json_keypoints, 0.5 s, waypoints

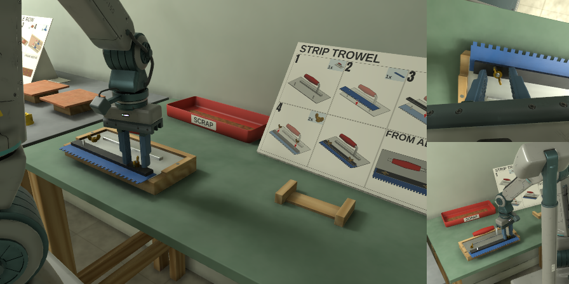R 377 132 57, 0 0 -100, -36 93 0, 34. Base. Camera -32 -436 396, 69 60 -40, 66 -75 1
{"arm": {"points": [376.1, 132.2, 177.1, 386.3, 106.8, 57.1, 367.0, 157.6, 57.0]}, "base": [0.0, 0.0, 0.000]}

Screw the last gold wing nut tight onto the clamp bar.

{"arm": {"points": [376.6, 154.3, 202.9, 391.9, 130.2, 82.9, 360.5, 178.2, 82.9]}}
